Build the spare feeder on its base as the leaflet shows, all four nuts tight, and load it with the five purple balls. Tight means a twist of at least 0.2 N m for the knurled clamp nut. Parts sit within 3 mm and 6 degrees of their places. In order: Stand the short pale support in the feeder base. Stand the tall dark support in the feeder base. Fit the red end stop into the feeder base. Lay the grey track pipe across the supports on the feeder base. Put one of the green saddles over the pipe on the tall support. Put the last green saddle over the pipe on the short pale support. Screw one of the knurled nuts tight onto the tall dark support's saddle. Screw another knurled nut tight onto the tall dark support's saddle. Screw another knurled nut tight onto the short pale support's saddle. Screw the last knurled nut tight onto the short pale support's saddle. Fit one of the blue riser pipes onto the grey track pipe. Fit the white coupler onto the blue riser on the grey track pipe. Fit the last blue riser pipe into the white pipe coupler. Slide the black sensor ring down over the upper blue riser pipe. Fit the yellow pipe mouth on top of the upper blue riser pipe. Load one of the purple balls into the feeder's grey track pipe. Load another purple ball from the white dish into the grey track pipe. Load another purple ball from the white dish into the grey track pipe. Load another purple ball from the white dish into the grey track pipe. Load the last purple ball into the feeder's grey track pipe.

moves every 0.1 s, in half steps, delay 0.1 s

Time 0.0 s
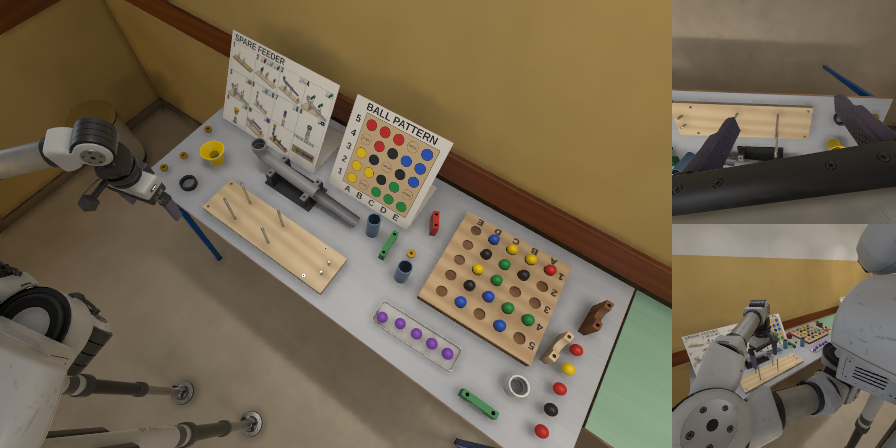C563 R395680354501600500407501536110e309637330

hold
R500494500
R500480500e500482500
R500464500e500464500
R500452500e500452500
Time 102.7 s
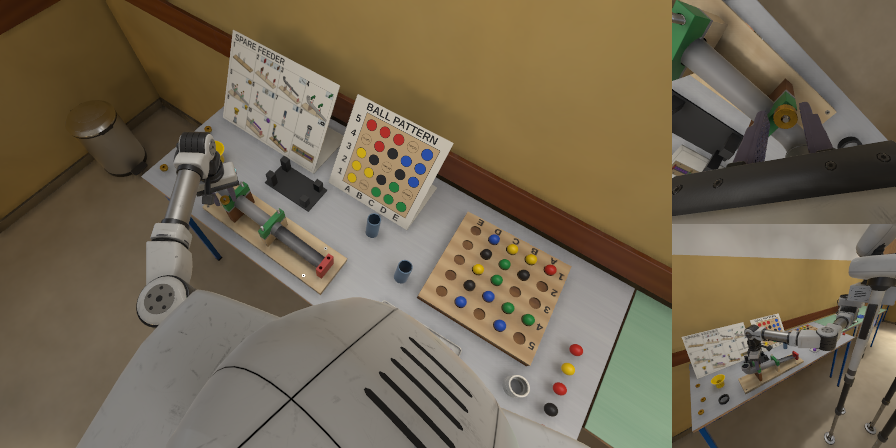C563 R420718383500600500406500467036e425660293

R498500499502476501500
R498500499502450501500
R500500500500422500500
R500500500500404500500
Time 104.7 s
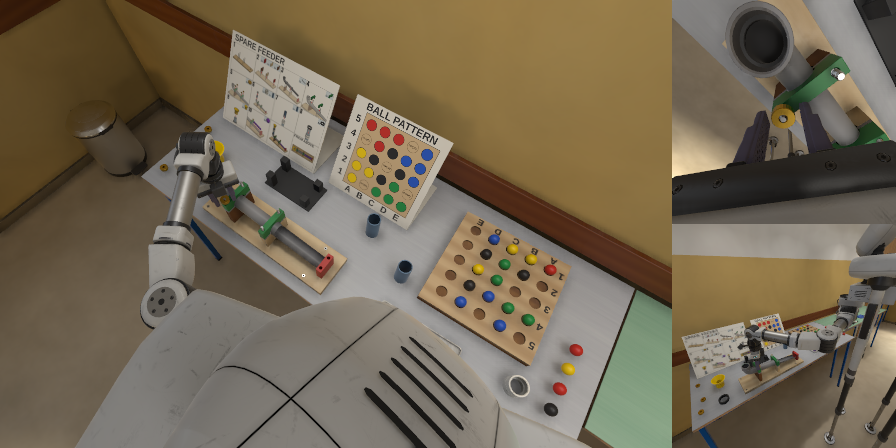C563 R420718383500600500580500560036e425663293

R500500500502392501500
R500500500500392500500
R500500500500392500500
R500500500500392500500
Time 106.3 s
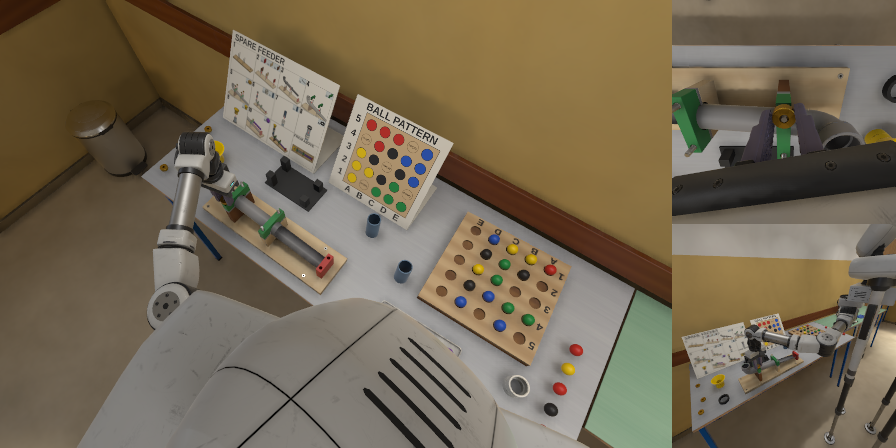C563 R420718383500600500408500539025e426668293

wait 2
R503502500500526500500
R503502500500556500500
R503502500498584499500
R503502500498604499500
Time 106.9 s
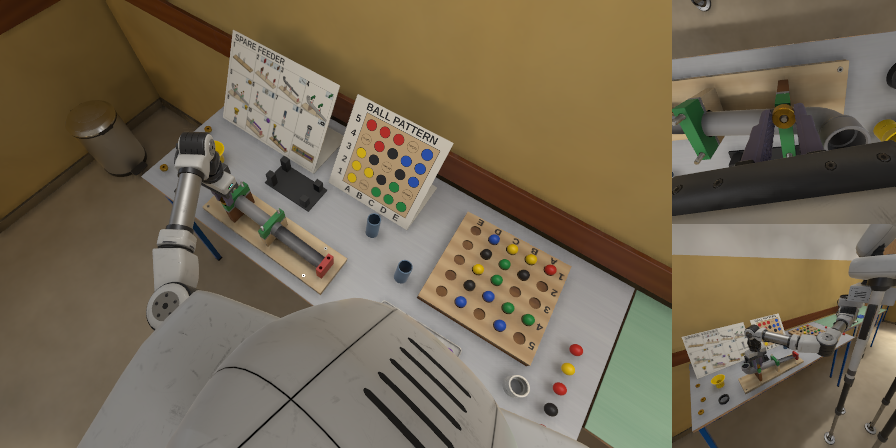C563 R420718383500600500417500555025e426667293

R503502500498614499500
R503502500498616499500
R503502500498618499500
R503502500498618499500
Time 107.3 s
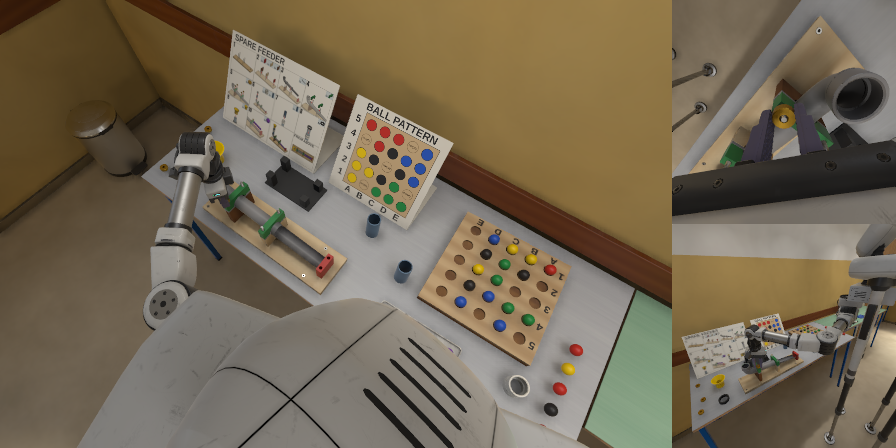C563 R420718383499600500489500599025e425664293

R503502500498616499500
R503502500498616499500e500500500
R503502500497618497500
R503502500497618497500
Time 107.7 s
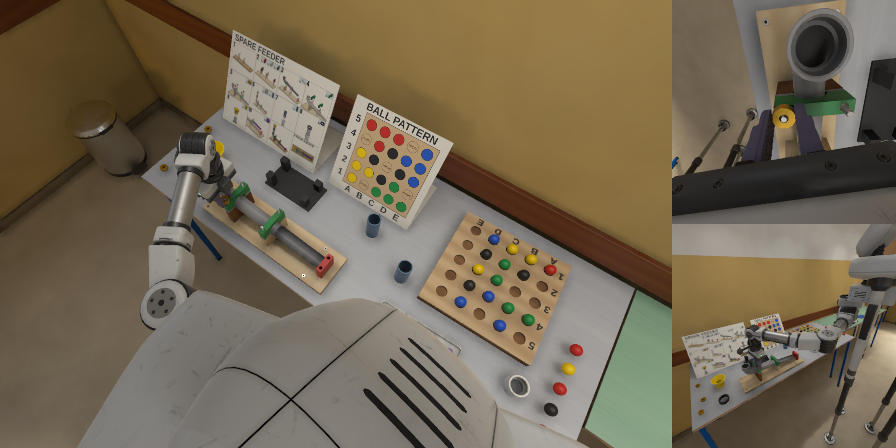C563 R420718383499600501558500582025e425664292

R503502500498616499500
R503502500498616499500
R503502500498616499500
R503502500498616499500
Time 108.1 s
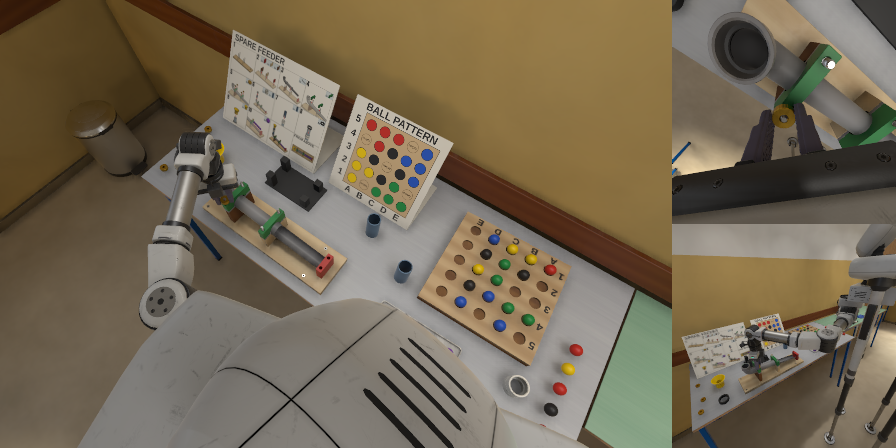C563 R420718383500600500600500502025e425662293

R503502500498618499500
R503502500498618499500e500500500
R503502500498616499500
R503502500498616499500
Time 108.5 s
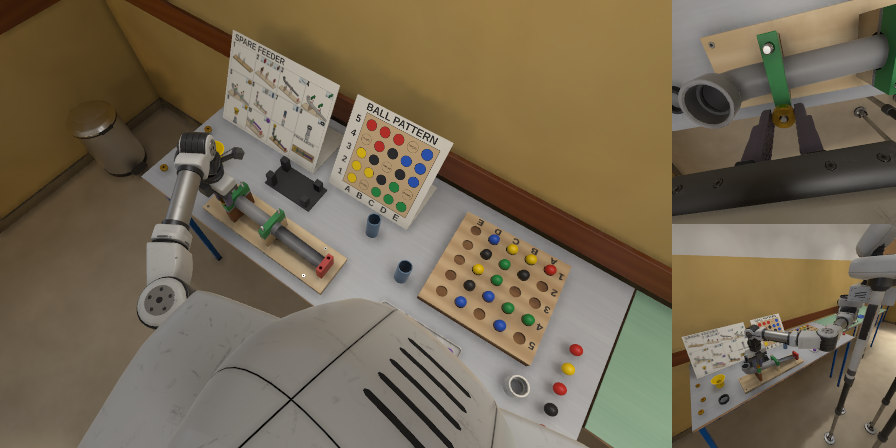C563 R420718383499600500569501427025e425661292

R503502500497616497500
R503502500497616497500
R503502500497616497500
R503502500498618499500e500504503
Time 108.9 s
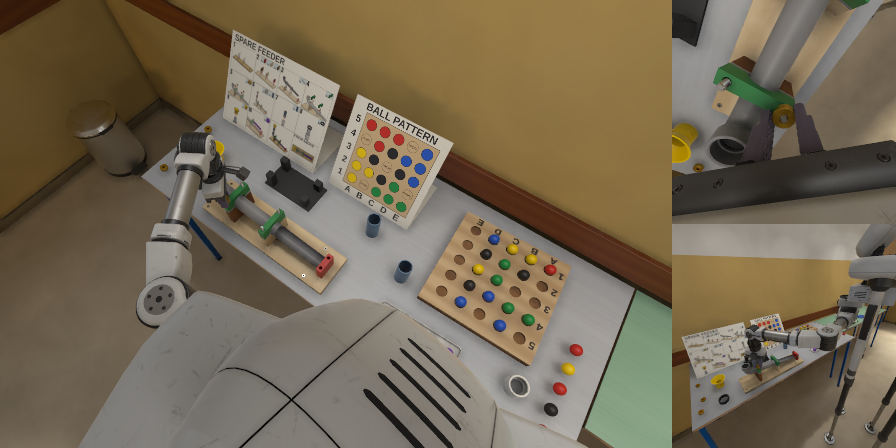C563 R420718383499600500503500400025e425660293

R503502500498618499500
R503502500498614499500
R503502500498596499500
R503502500498574499500
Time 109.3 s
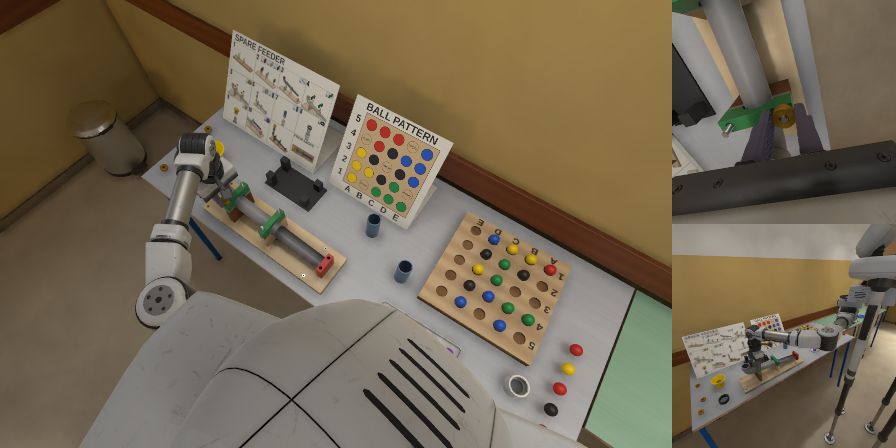C563 R420718383499600501429500430025e425660292

R503502500498550499500
R503502500498532499512
R503502500498518499500
R503502500498510499500
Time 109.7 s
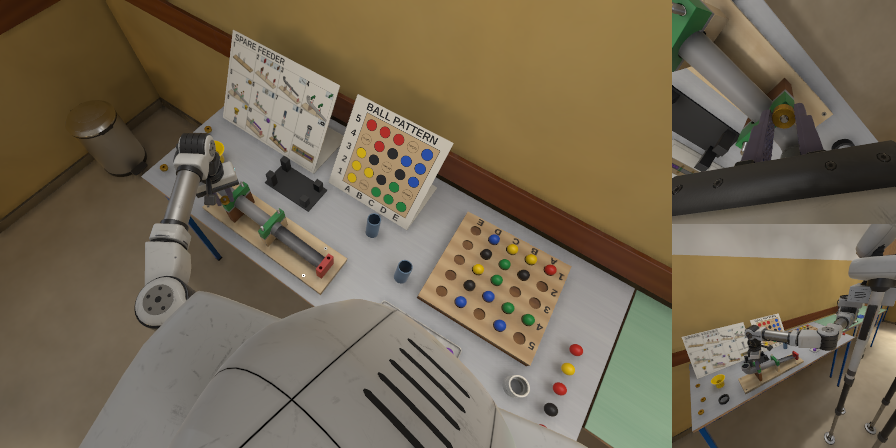C563 R420719383500600501407500464025e425659292

hold
hold
hold
hold
R498500499499478502500
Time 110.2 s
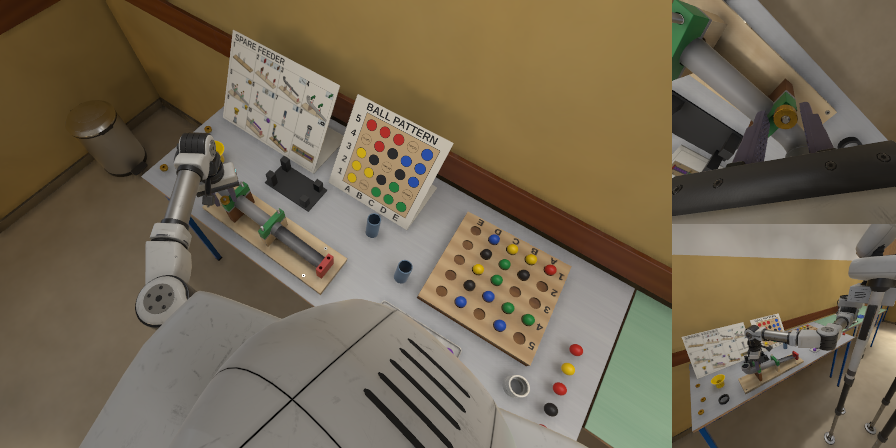C563 R420719383500600500406500467037e425659293

R498500499499450502500
R500500500502424501500
R500500500502406501500
R500500500500398500500e502512501
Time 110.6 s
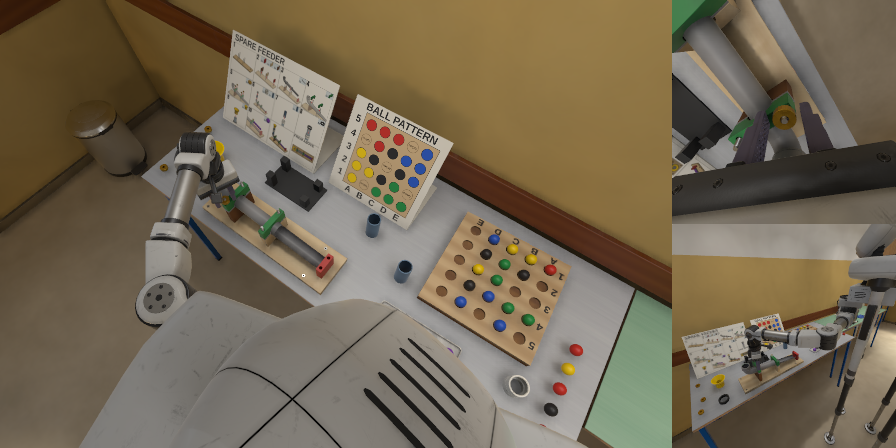C563 R420719383500600500426500432037e425659292

R500500500500394500500
R500500500502394501500
R500500500502394501500
R500500500502396501500
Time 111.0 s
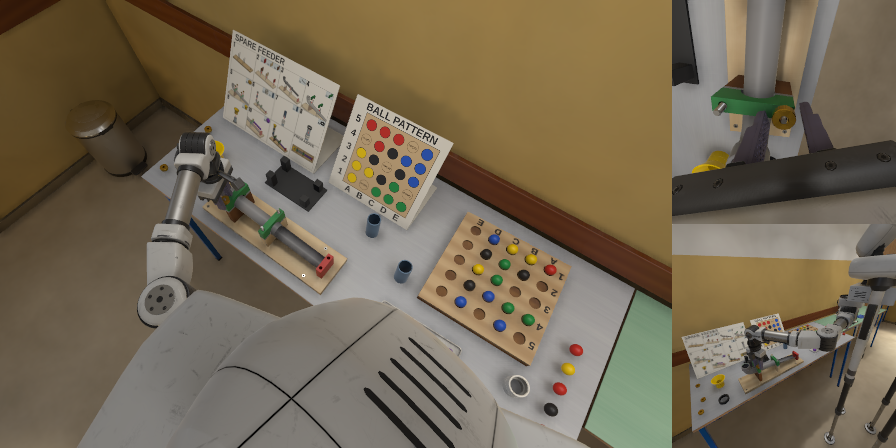C563 R420719383500600500493500400037e425661293

R500500500500396500500
R502500501500394500500
R502500501502394501500
R500500500502396501500
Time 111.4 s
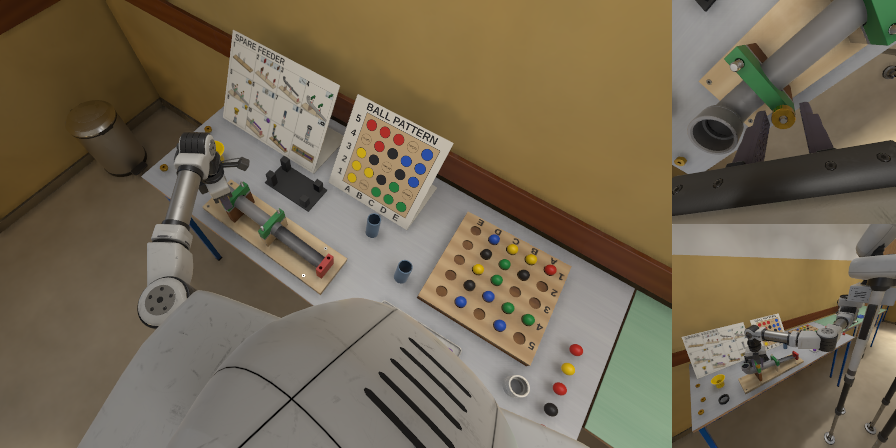C563 R420719383500600500564500423037e425661293

R498500499502396501500
R498500499500394500500
R500500500500394500500
R502500501502394501500e502512501
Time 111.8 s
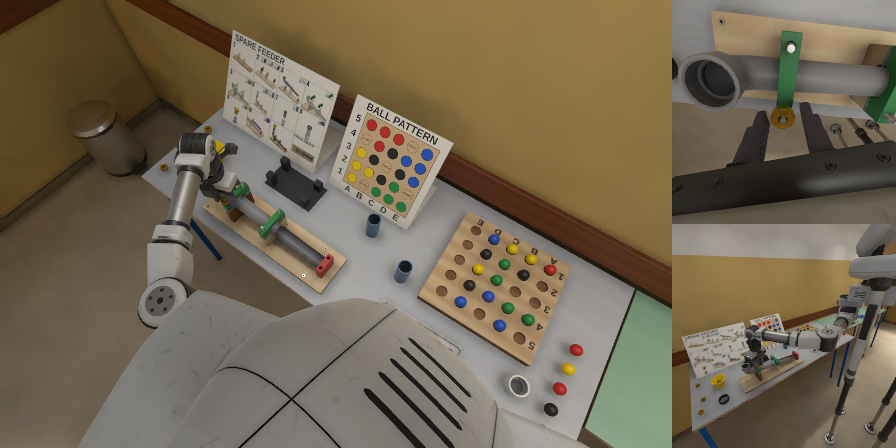C563 R420719383500600500599500489037e425662293

R500500500502396501500
R500500500500396500500
R500500500500394500500
R502500501502394501500
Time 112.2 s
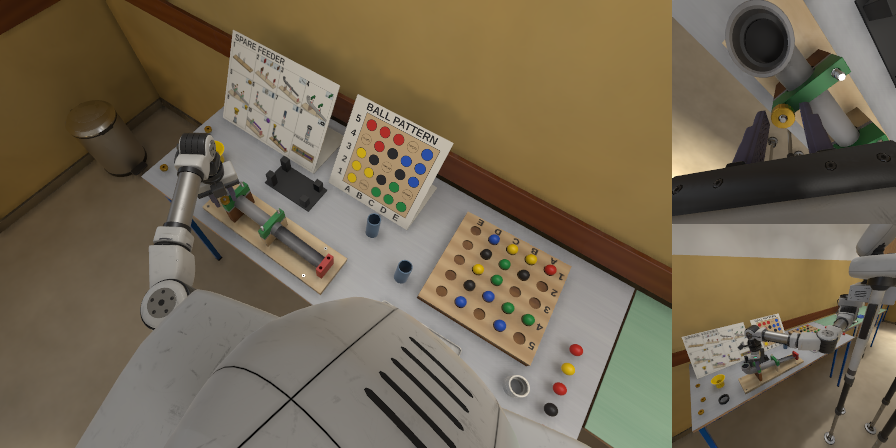C563 R420719383500600500580500560037e425664293

R500500500500398503500
R498500499500414500500
R500500500500434500464
R500500500500462500500
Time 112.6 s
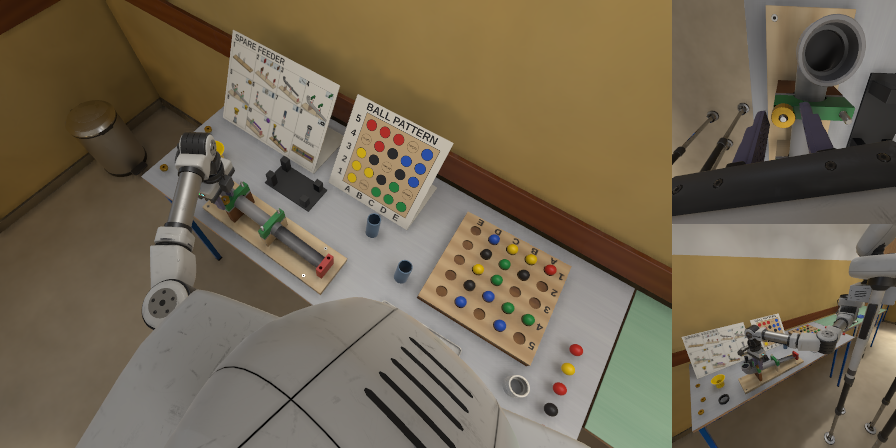C563 R420719383500600500524500597037e425665293

R500500500500484500500
R500500500
hold
hold
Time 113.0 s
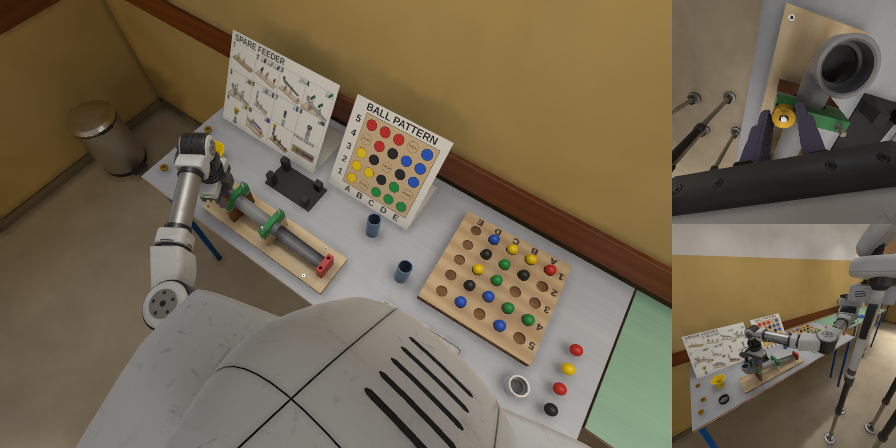C563 R420719383500600500512500599025e426665293

hold
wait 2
R500500500500526500500
R500500500500554500500
R500500500500582500500
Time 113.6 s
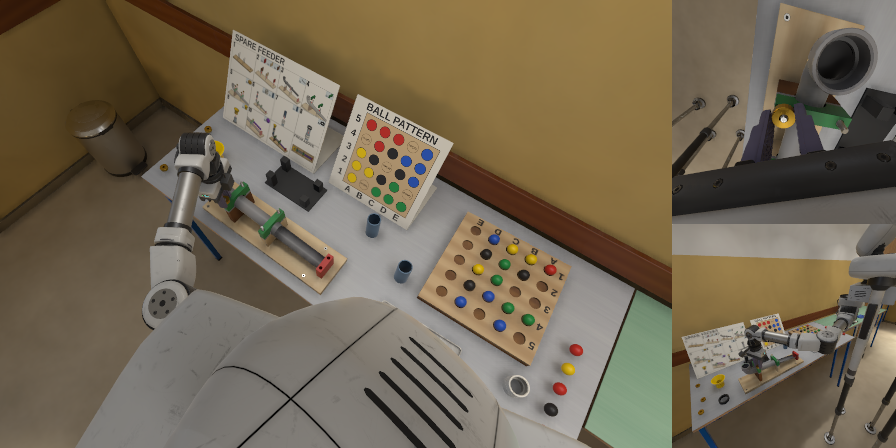C563 R420719383500600500525500597025e426664293

R500500500498602499500
R500500500498612499500
R500500500500614500500e499498502
R502500501500614500500
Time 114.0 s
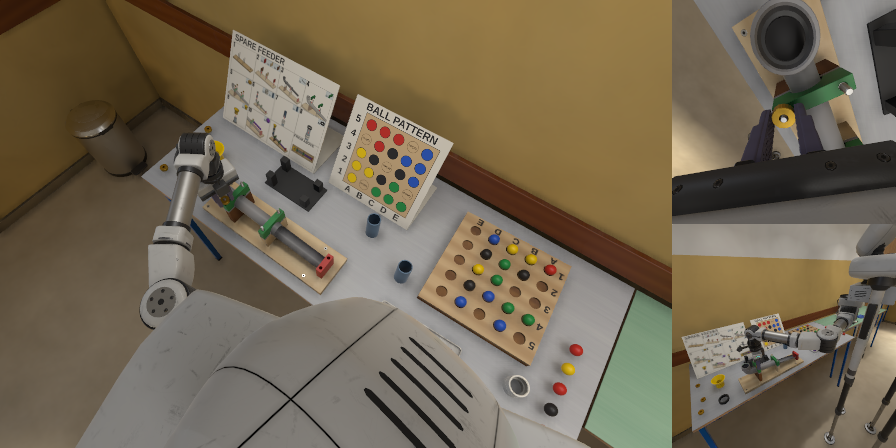C563 R420719383500600500583500556025e425663293

R502500501498616499500
R502500501498616499500
R502500501500612500500
R502500501500594500500
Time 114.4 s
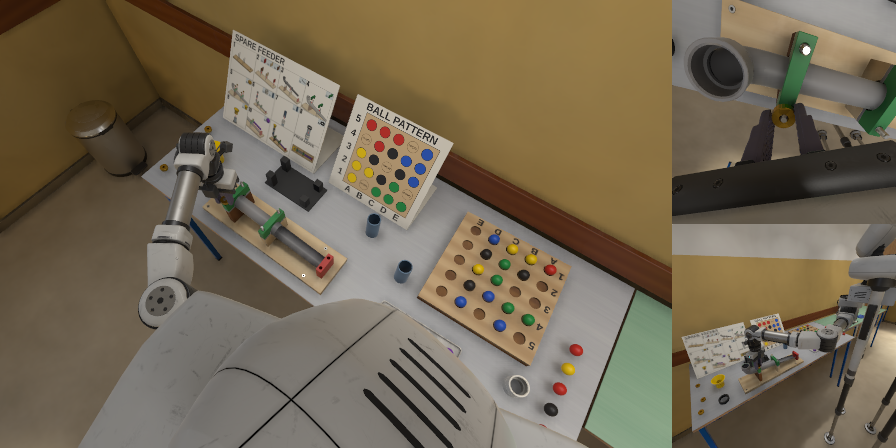C563 R420719383500600500594500467025e425661293

R502500501498574499500
R503500500498564499500
R503500500500564497500e500504500
R504500501500564497500
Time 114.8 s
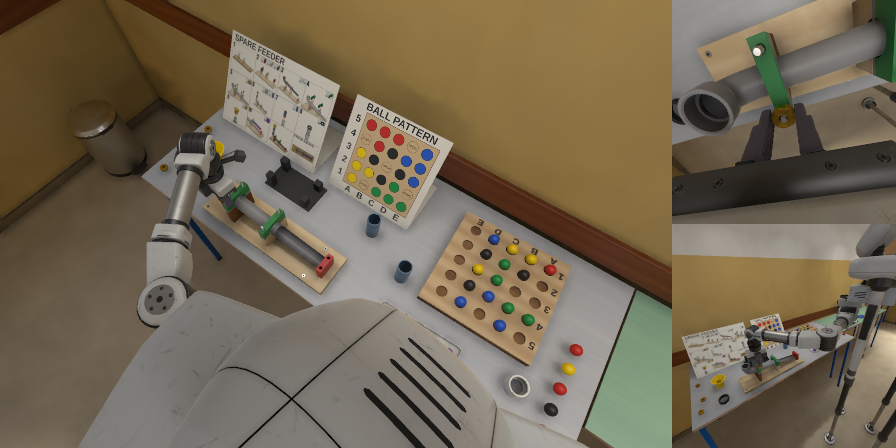C563 R419719383499600500566500425025e425661293

R504500501500562497500
R503500500498562499500
R503500500498562499500
R503500500498564499500
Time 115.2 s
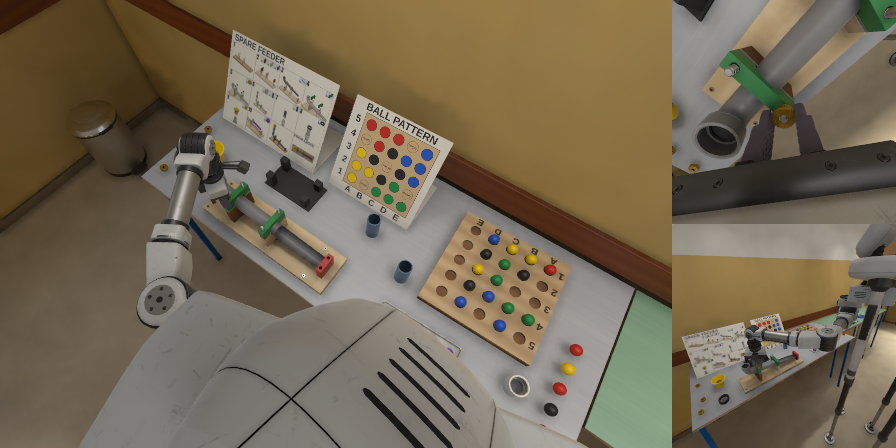C563 R420719383500600500527500404025e425660293

R503500500498560499500
R503500500498546499500
R500500500500484500500
hold
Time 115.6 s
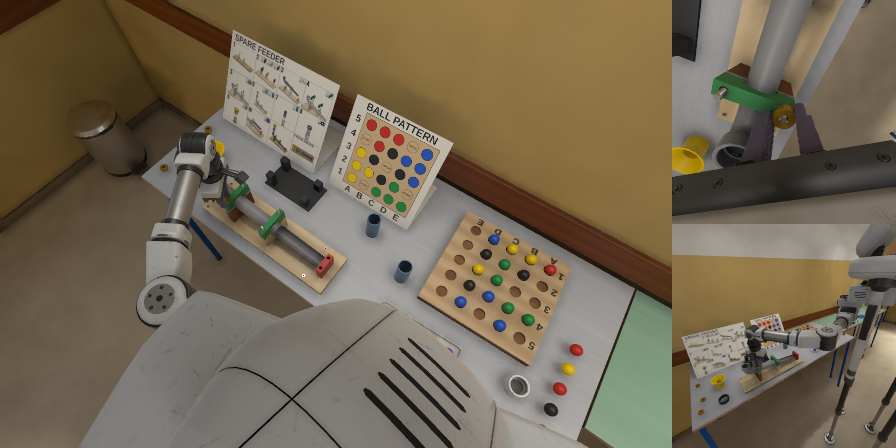C563 R420719383500600500505500400025e425660293

hold
hold
hold
R500500500500516500500
R500500500500534500500
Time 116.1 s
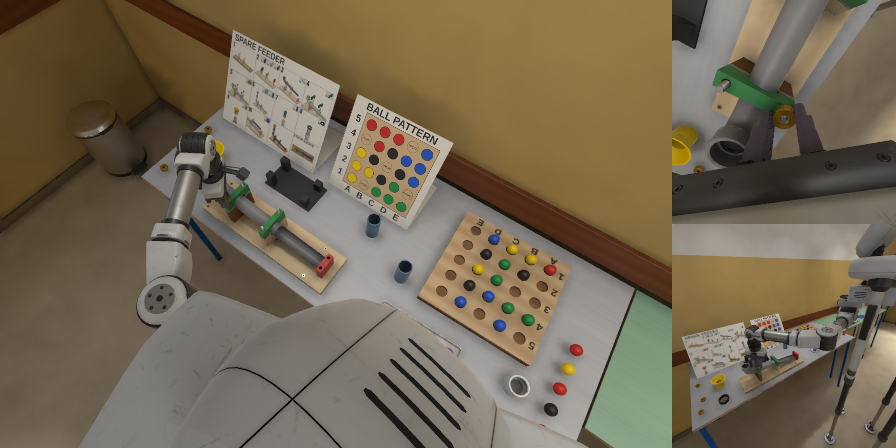C563 R420719383500600500512500401025e425660293

R500500500500538500500
R498500499500532500500
R500500500500520500500
hold
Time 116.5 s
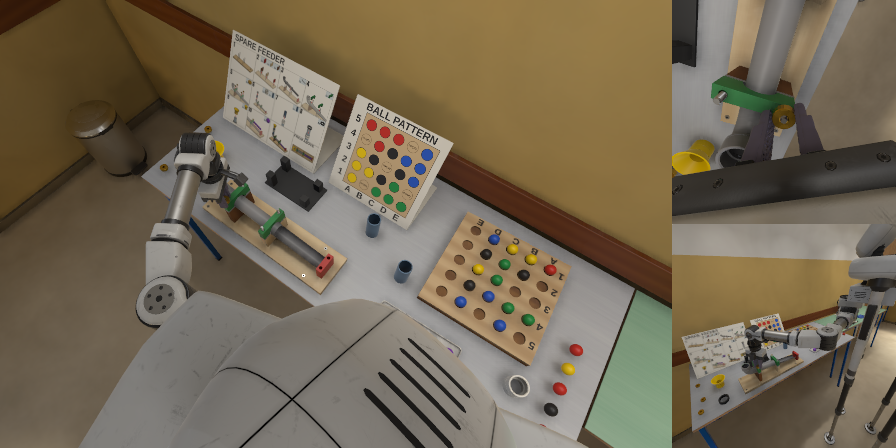C563 R420719383499600500489500401025e425660292

R500500500
hold
R500500500500502500518
hold
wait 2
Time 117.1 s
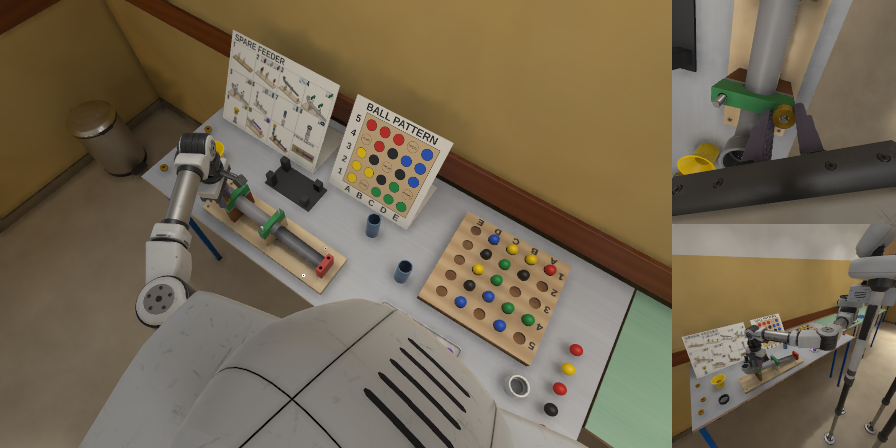C563 R420719383499600500487500401029e425660292

hold
hold
R500496500
R500480500
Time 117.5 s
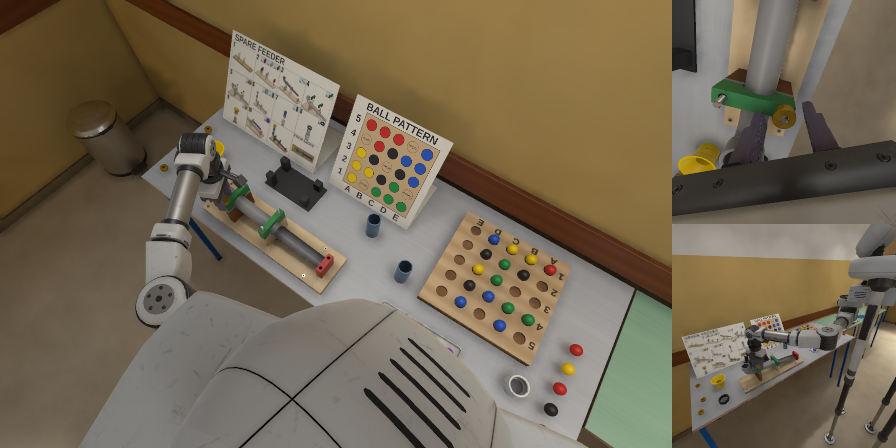C563 R420719383499600500487500401043e425659293

R506464500500496500500
R533456504500482500500
R563460512500464500500
R592476518500448500500
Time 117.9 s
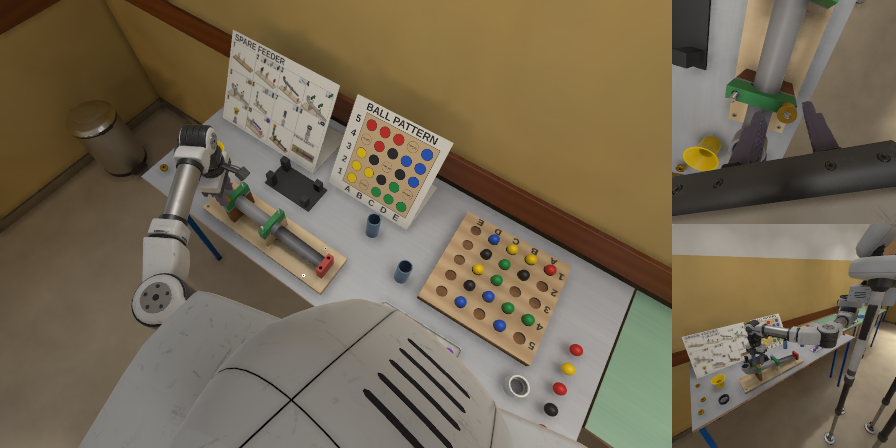C563 R424711384500600500495500400043e425656293

R611494520500438500500
R619510520500434500500
R619520520500434500500
R617530520501434498500e522526542
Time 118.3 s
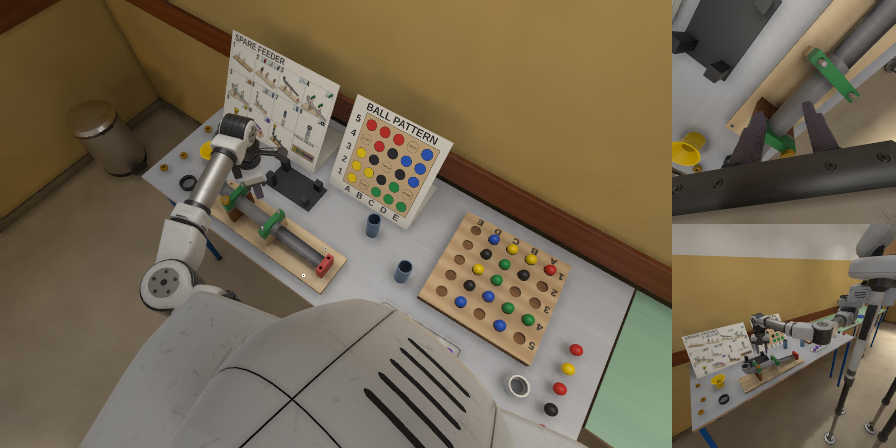C563 R450712388499600500544500410043e428656301

R615538519501434498500
R612546519501436498500
R611550518502438501500
R598548517502444501500
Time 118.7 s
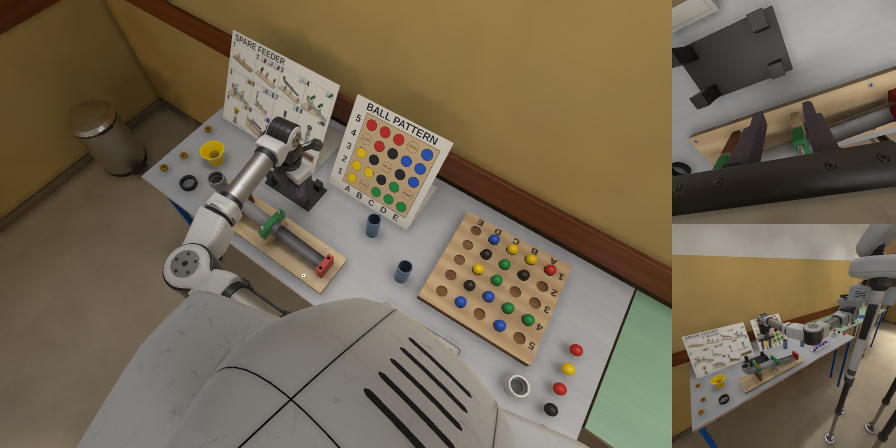C563 R471719392500600500576500435043e433660308

R583544513501454498500
R558532509501466498500
R537522505500478500500
R517510504
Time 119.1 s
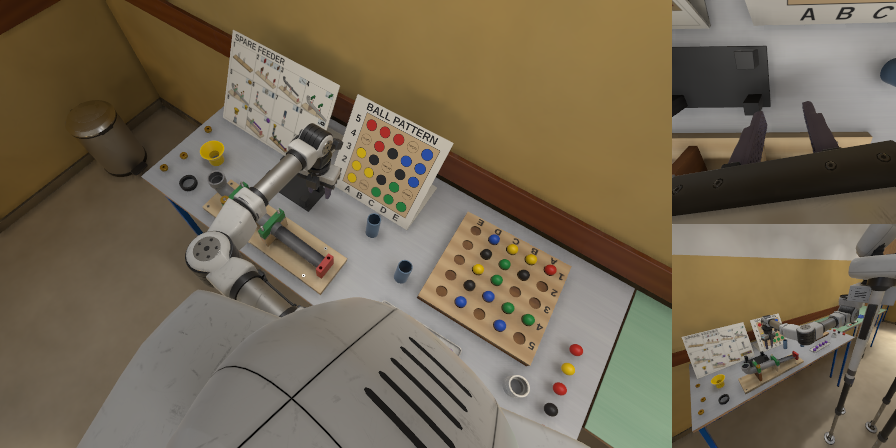C563 R487728395500600500593500463043e440666318

hold
R500500500501500498500
hold
hold
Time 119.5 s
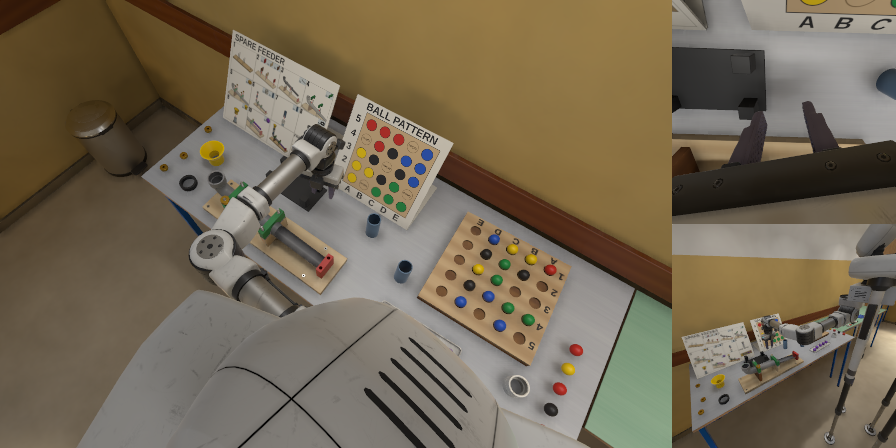C563 R488728395500600500593500464043e441666318

B500502500
B500505500
B500508500
B500512500
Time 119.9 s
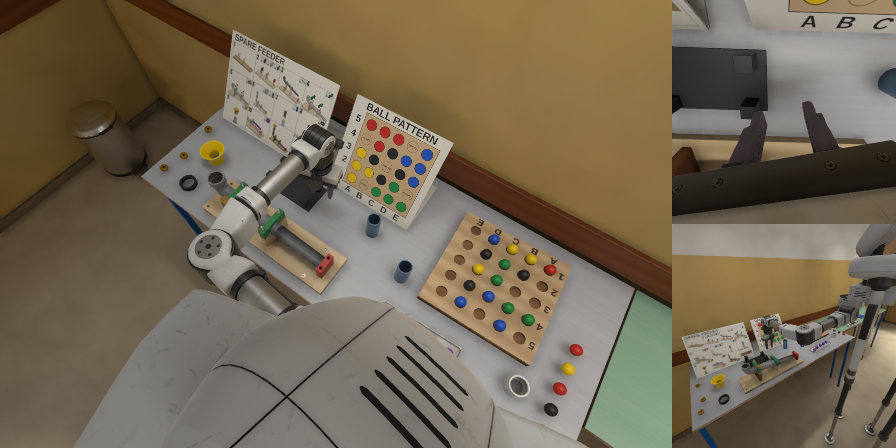C563 R486728396500600500593500463043e439666319

B501515500
B501519500
B501522500
B500525500
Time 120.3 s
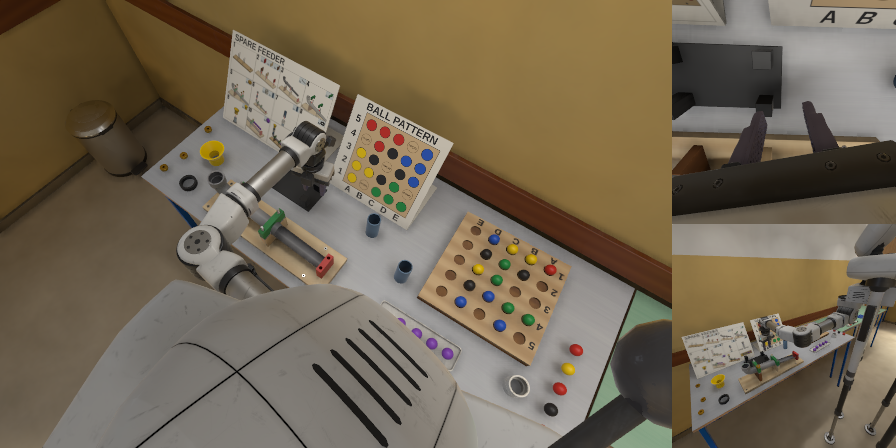C563 R480728399500600500593500463043e432666322

B500528500
B501530500
B501533499
B501536499
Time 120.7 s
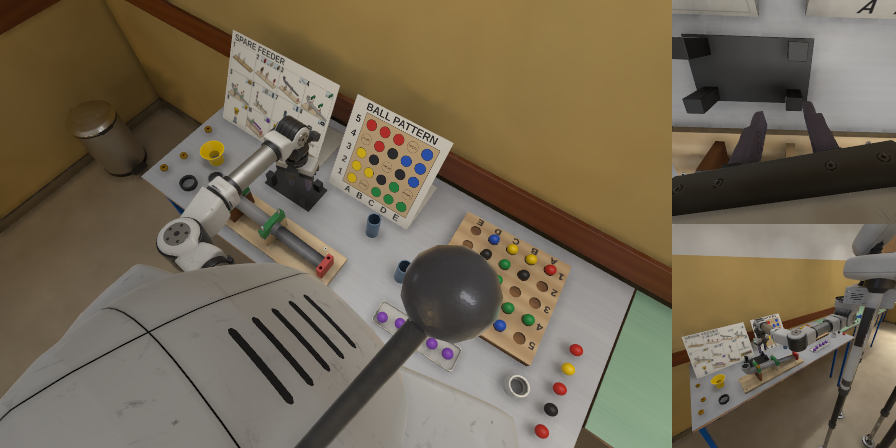C563 R468728404500600500593500463043e420666327

B501538500
B501540500
B501541500
B501543500
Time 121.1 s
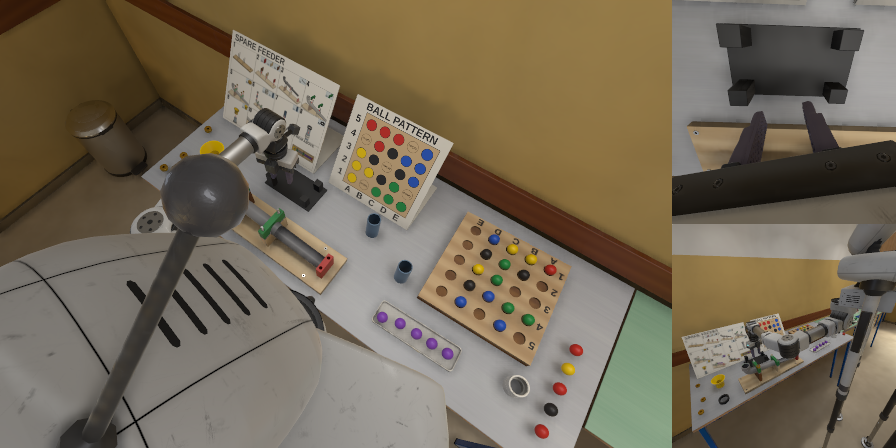C563 R453728410500600500593500463043e405666333

B501544500
B501545500
B501546500
B501547500
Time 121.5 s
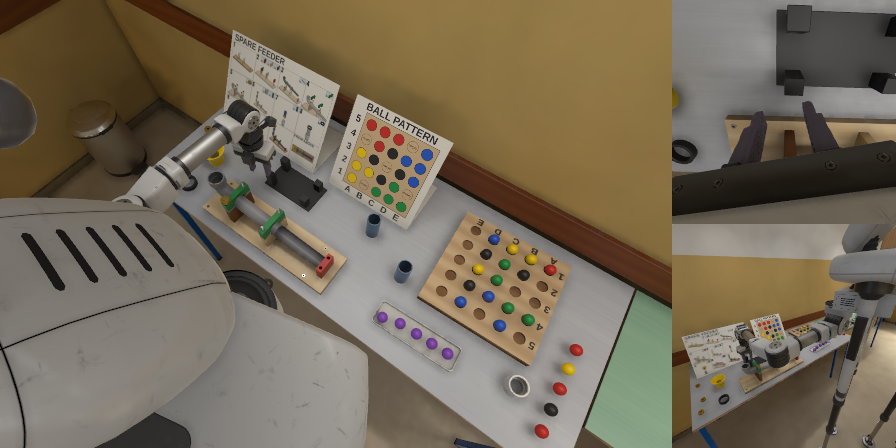C563 R436728417500600500593500463043e388666340

B501547499
B502547499
R500500500 B502546500
B501546500
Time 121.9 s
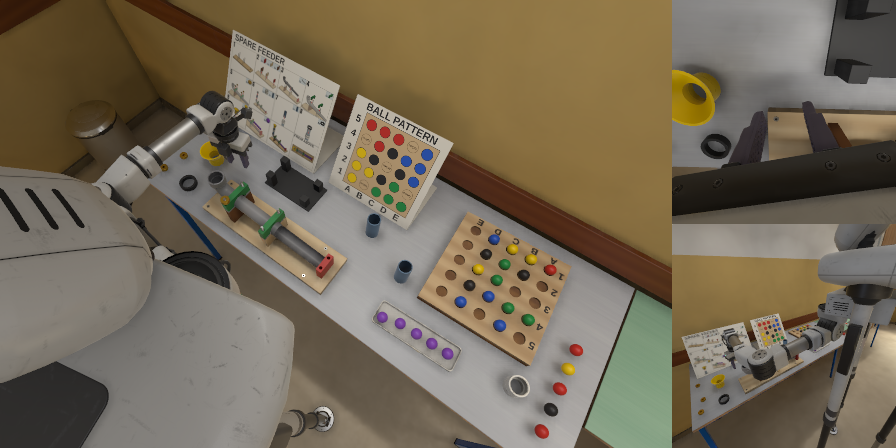C563 R418728425500600500593500463043e370666348

B501545500
B501544500
B501542500
B501541499
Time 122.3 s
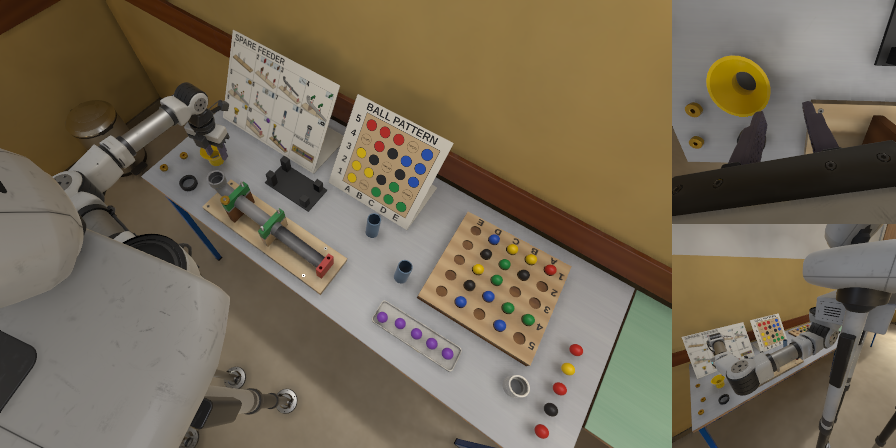C563 R402728432500600500593500463043e357666354

B501539499
B501537500
B501534500
B501532500
